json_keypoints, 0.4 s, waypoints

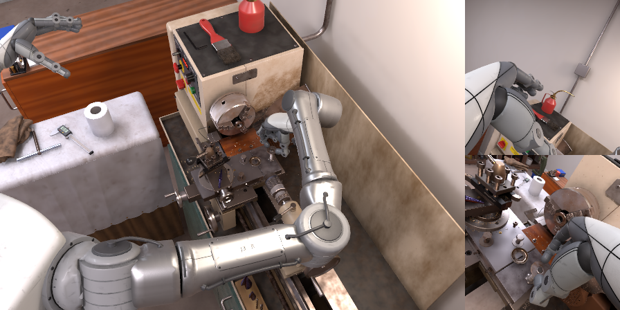R 657 -341 260, -12 4 -99, 32 95 0, 10, tips 17 32 123, 18 70 124, 7 48 73, -11 45 65. L 487 84 642, 37 -85 -37, -91 -27 -31, 104, tips 9 10 133, 25 -112 135, 7 -113 135, -11 -113 131. Camera -83 -548 1252, 55 25 -80, 37 -93 -3
{"right": {"points": [671.4, -346.3, 379.3, 652.1, -355.6, 260.2, 661.9, -326.9, 260.3], "thumb": [16.6, 32.3, 122.6], "index": [17.8, 70.1, 123.8], "middle": [6.9, 47.7, 73.5], "ring": [-10.7, 44.5, 65.1]}, "left": {"points": [442.0, 186.3, 686.9, 430.4, 67.9, 623.1, 543.3, 100.8, 661.4], "thumb": [8.8, 9.9, 133.1], "index": [24.9, -112.5, 134.8], "middle": [6.5, -112.5, 135.3], "ring": [-11.4, -113.2, 131.3]}}

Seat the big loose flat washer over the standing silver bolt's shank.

{"right": {"points": [671.2, -346.2, 359.3, 653.8, -350.7, 240.2, 660.3, -331.8, 240.3], "thumb": [16.6, 36.1, 121.2], "index": [18.4, 66.8, 122.3], "middle": [6.9, 47.7, 73.6], "ring": [-10.7, 44.1, 65.1]}, "left": {"points": [442.0, 186.3, 686.2, 430.4, 68.0, 622.4, 543.3, 100.8, 660.8]}}
